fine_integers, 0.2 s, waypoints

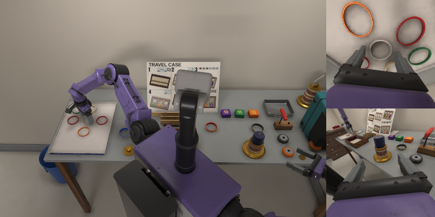R 583 -179 877, -8 97 -21, 100 8 0, 94. L 11 762 788, 0 0 -100, -5 100 0, 82. Base. Camera -271 -296 1858, 44 55 -71, 76 -65 -2
58332,-17884,87678,-12935,-14045,-10479,9400,1080,76193,78763,-746,31368,10,8237,0,0,0

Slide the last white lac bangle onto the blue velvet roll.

58324,-17894,87685,-12933,-14045,-10481,9400,1023,76128,77945,-744,31370,5,8237,8,-4,1
